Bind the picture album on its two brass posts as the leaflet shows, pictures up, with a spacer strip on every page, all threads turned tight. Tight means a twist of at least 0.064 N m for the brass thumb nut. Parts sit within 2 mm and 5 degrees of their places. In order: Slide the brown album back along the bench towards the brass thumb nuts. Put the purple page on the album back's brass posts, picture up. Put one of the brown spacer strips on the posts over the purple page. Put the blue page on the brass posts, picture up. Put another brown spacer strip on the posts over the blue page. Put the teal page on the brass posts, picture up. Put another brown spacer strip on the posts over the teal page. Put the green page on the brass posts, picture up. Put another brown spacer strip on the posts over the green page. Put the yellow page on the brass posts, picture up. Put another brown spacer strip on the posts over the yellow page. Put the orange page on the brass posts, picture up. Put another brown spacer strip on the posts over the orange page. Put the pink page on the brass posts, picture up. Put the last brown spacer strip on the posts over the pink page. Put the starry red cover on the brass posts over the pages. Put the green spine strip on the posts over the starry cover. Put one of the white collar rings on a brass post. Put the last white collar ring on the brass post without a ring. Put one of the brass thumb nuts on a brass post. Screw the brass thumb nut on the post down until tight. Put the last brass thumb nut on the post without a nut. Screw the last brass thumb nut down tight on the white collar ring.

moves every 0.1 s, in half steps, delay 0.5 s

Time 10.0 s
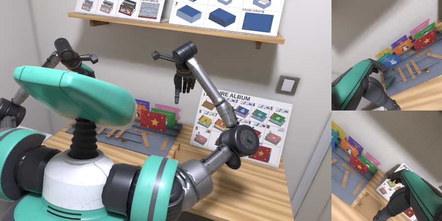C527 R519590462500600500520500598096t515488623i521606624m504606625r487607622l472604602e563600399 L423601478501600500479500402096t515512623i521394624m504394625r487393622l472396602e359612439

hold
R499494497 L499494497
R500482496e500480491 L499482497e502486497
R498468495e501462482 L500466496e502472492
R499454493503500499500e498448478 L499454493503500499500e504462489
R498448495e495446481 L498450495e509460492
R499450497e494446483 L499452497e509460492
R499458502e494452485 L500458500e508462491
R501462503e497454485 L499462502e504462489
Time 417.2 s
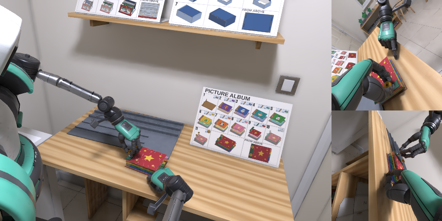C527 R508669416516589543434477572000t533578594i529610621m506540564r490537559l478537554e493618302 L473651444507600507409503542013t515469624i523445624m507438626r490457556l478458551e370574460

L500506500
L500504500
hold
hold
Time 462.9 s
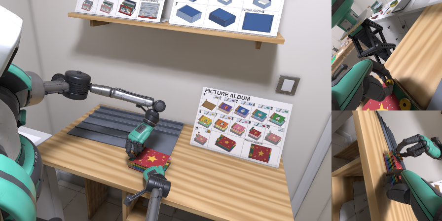C527 R502669419527589537456477587000t533578594i529610621m506540564r490537559l478537554e490622298 L477654446497600497568504573013t515466624i524437625m506438625r491460562l479460556e420585455

L500498500501502498500t502473489i497515495m499513494r500499498
L500498500500516500500r499499499l500499499
Ri500498501 L500498500500532500500
L501498498500540500500t502475489r500499499l500499499
L501496498502538501500e518490492
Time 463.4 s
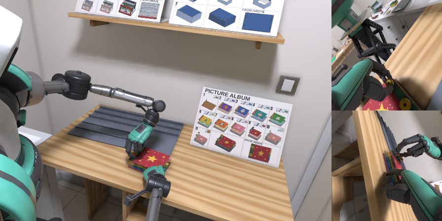C527 R502669419527589537456477587000t533578594i529610621m506540564r490537559l478537554e490622299 L477654446497600497568504573013t515466624i525438625m506438625r490459558l479460553e420585455

L501496498502526501500
hold
hold
Ri500499501
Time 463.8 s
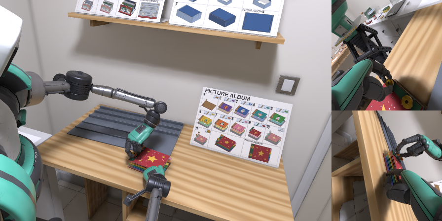C527 R502669419527589537456477587000t533578594i529610621m506540564r490537559l478537554e490622299 L477654446498600497579503562013t515466624i525438625m505438625r490458557l478459551e422585454

Lt502479492i497512496m500511496r500499500
Lt501491497i499505498m500505498
Ri500499500 L500498500500496500500t500501500i501500500m500499500r500501500
Ri500500499 Lt500501500i500499500r500501500
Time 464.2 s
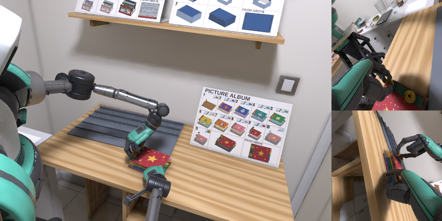C527 R502669419527589537456477587000t533578594i529609621m506540564r490537559l478537554e489622299 L477654446497600498587503549013t515466624i525438625m505438625r490458556l478458551e424584453

L500500500500494500500t500501500i500498500m500498500
Ri500499500 L499500502500466500500t500501500i499498500m500498500
L499500502499430497500t500505500i500496500m500496500
Ri500498501 L496500502499408497500t500507500i499494500m501494500r500502503l500501501e444502526
L496500502498402499500r500501506l501502505
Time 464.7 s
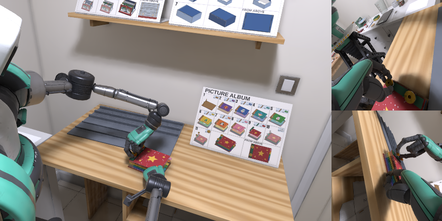C527 R502669419527589537456477587000t533578594i529610622m506540564r490537559l478537554e489622298 L477654446497600498586503550016t515468624i526437626m505437625r490458556l478458551e424584453

L498500503498402499500i499498500m501499500r500501504l500502504
L497500501499402497500r500500503l501502504
L497500501501402498500i500501500r500499504l501502503e406486520
L497500501501402498500r500500504
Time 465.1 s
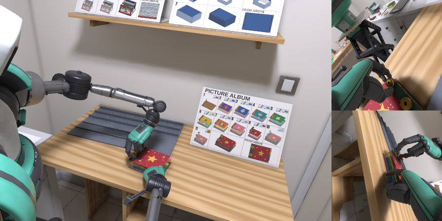C527 R502669419527589537456477587000t533578594i529610621m506540564r490537559l478537554e489622299 L477654446498600498564503577023t515471624i525433626m505433626r490458556l478458551e421585455

Ri501499501 L497500501499402497500l500500502
L496500500500406496500i500503500m500502500r500500502l500499502
L497498498500436496500t500494501i500508500m500508500
L499500497499472497500t500489501i500512500m500511500
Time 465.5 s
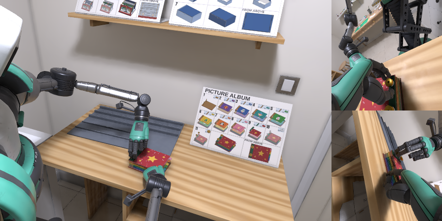C527 R502669419527589537456477587000t533578594i529610621m506540564r490537559l478537554e490622299 L477654447500600497497503600030t515476624i524429626m506430626r490460562l479461556e405585460

Ri501500500 L500500500t500489500i499501499m500506499
Ri500501500 Lt500494499m500499499
Lt501493498i498508498m500504498r500500499
Ri500501499 L500500500t501488496i499515497m500509497r499500497l500500498
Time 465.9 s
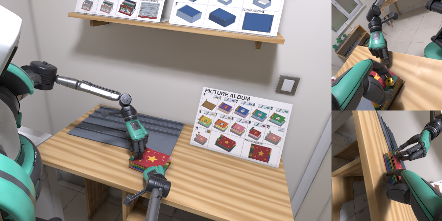C527 R502669419527589537456477587000t533578594i529610622m506540564r490537559l478537554e490622299 L477654447502600498434503575029t515475624i524432626m506432626r491460566l479462559e386581462

Lt502482493i498518496m499513495
Ri501501499 Lt502477491i497517495m499513495r500500497l501500497
Ri500498500 L499500502500502500500t503475490m499511495r500500497
Lt503477491m500509496l501499497
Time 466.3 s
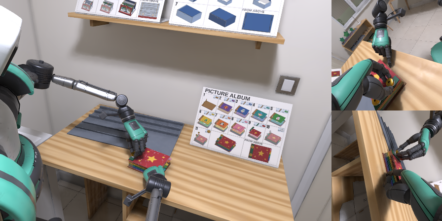C527 R502669419527589537456477587000t533578594i529611622m506540564r490537559l478537554e490622298 L477653447502600498430503571017t515467625i524434625m506437625r491459566l479461559e382580462

Ri500497501 Lt502484495i498513496m500505498r500500497
Lt502486495i498512496m501503498l500500498
Ri500497501 Lt502484494i498513495m500504498r500499497l500500498
Ri500497501 Lt502485495i497513496l500500498
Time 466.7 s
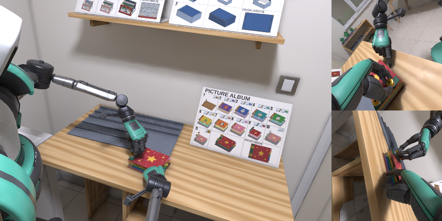C527 R502669419527589537456477587000t533578594i529612621m506540564r490537559l478537554e489622298 L477653447503600497430504571013t514467624i524437626m506442625r490460563l479461557e382580462

Lr500499498l500499498
Ri500497502 Lr500499498
Lt502486496l500499499
Lm501504499r499499499l500499499
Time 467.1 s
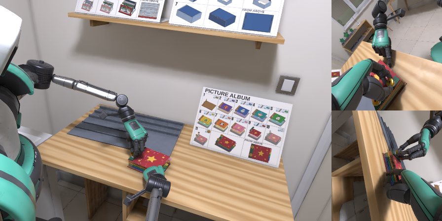C527 R502669419527589537456477587000t533578594i529611621m506540564r490537559l478537554e489622299 L477653447503600497431504572013t515467624i525437626m506442625r490460559l479461554e382580462

Ri499498501 L500500500500502500500
L500500500500526500500t502484494i498514495m500505498r500499499l500499500
Ri499499500 L500500500500554500500t502485495i498513496e545510502
L500500500499546502500t502487496i497512496m500503498
Ri500499500 L502500501499520502500m500503499
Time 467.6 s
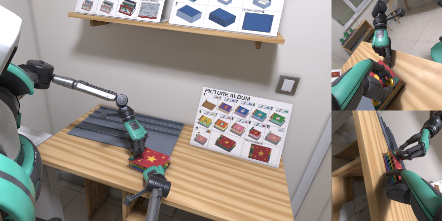C527 R502669419527589537456477587000t533578594i529610622m506540564r490537559l478537554e490622298 L477653447503600497431504572013t514467624i524437626m505442625r490458556l478459551e382580462

Ri500498501 Lt502486496
hold
hold
L500500500
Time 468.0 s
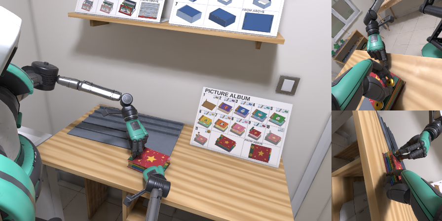C527 R502669419527589537456477587000t533578594i528610622m506540564r490537559l478537554e490622298 L477654447502600497450504586012t514467624i525438626m506442625r490457556l478458551e387581462

L500500500502512501500
L500500500502540501500
Ri500499500 L502500501500552500500
L502500501500534500500
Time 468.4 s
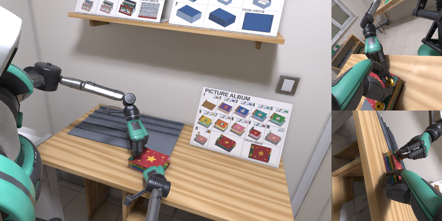C527 R502669419527589537456477587000t533578594i529610622m506540564r490537559l478537554e490622298 L477653447502600496453504588013t515467624i524437626m506442625r490457556l478458551e390582462

Ri500498500
Lt499483494i498515495
Lt499481494i498516495m500504499
L500500500500506500500t499481493m500504498
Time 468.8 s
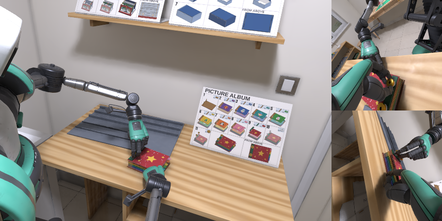C527 R502669419527589537456477587000t533578594i529610622m506540564r490537559l478537554e490622298 L477654447501600497470504595013t515468624i524437626m506442625r490457556l478458551e393582462

L500498500500518500500
Ri500498501 L500498500500524500500t500482494
Lt500483494
hold
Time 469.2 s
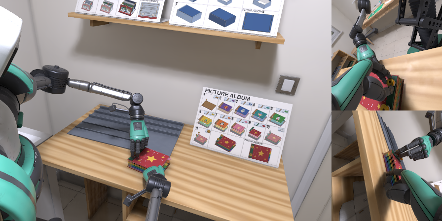C527 R502669419527589537456477587000t533578594i529610621m506540564r490537559l478537554e490622298 L477654447501600496479504598013t516467624i524437626m506442625r490457556l478458551e397584461

Ri499498501 Lm501503499
hold
L500500500500508500500
L500500500500522500500t499484495m500503499
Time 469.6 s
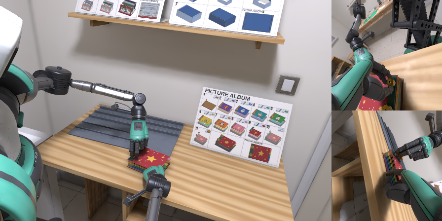C527 R502669419527589537456477587000t533578594i529610621m506540564r490537559l478537554e490622298 L477654447501600496491504599012t516467624i525436627m505443625r490457556l478458551e400584461

L500498500502528501500
hold
L499500502500506500500t498485495i497514496m500502499
hold
Lt498486495i497514495
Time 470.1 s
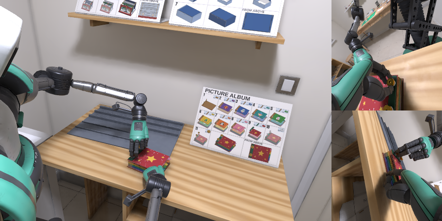C527 R502669419527589537456477587000t533578594i529610621m506540564r490537559l478537554e490622298 L477654447501600496495504600012t516467624i525437627m506442625r490457556l478458551e401584461

L500500500500506500500e507492499
L500500500499522502500m500502499
L500498500501530503500t498484495i497515495
L500498500502520501500t498483494i497516495m500503499
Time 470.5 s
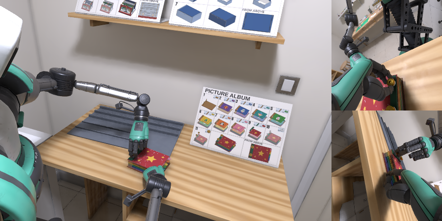C527 R502669419527589537456477587000t533578594i529610621m506540564r490537559l478537554e490622298 L477654447500600496505504600013t516467624i525436627m506442625r490457556l478458551e404585460

Lt498482494
Li497517494
hold
Lt498483494m500502499
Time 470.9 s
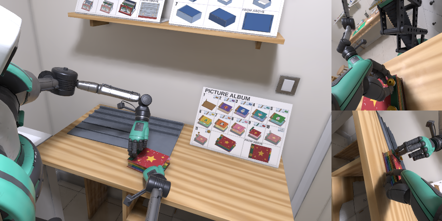C527 R502669419527589537456477587000t533578594i529610621m506540564r490537559l478537554e490622298 L477654446500600496515504599013t516467624i525436626m506442625r490457556l478458551e406584460

L500498500500506500500
L500498500500514500500
L500498500500514500500
Lt497483494i498516495
hold
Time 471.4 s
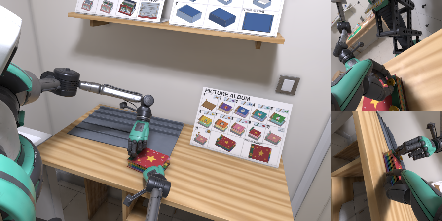C527 R502669419527589537456477587000t533578594i529610621m506540564r490537559l478537554e490622298 L477654446499600497520503598013t516467624i524436626m506443625r490457556l478458551e408584459

hold
Ri500497501 L499500502500490500500t497487496i499512496m500501499
L499500502500480500500t499496499i500504499m500501500
L499498502500484500500t500501500i500499500m500499500
